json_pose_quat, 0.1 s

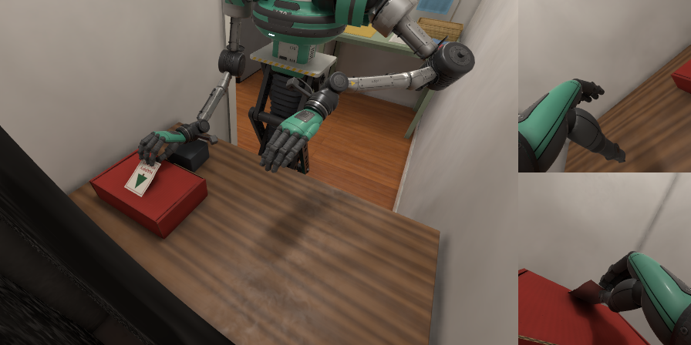R 574 -163 138, 87 -1 -50, 49 -7 87, 0, tips 11 42 123, 20 51 123, 4 52 123, -12 70 122, -28 72 109. L 480 222 276, 43 -7 -90, -89 14 -43, 96, tips 15 12 123, 21 -106 124, 4 -106 126, -13 -107 122, -28 -104 102. Base. Camera 912 417 694, -62 -36 -70, -53 85 4
{"right": {"position": [0.574, -0.163, 0.138], "rotation": [0.346, 0.636, 0.586, 0.364], "gripper": 0.000, "thumb": [0.011, 0.042, 0.123], "index": [0.020, 0.051, 0.123], "middle": [0.004, 0.052, 0.123], "ring": [-0.012, 0.070, 0.122], "little": [-0.028, 0.072, 0.109]}, "left": {"position": [0.480, 0.222, 0.276], "rotation": [0.145, -0.633, 0.741, -0.168], "gripper": 0.096, "thumb": [0.015, 0.012, 0.123], "index": [0.021, -0.106, 0.124], "middle": [0.004, -0.106, 0.126], "ring": [-0.013, -0.107, 0.122], "little": [-0.028, -0.104, 0.102]}, "base": [0.000, 0.000, 0.000]}

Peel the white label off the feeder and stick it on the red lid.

{"right": {"position": [0.571, -0.163, 0.130], "rotation": [0.338, 0.641, 0.593, 0.350], "thumb": [0.015, 0.068, 0.110], "index": [0.020, 0.040, 0.118], "middle": [0.005, 0.042, 0.118]}, "left": {"position": [0.481, 0.222, 0.276], "index": [0.022, -0.107, 0.124], "middle": [0.004, -0.106, 0.125]}}
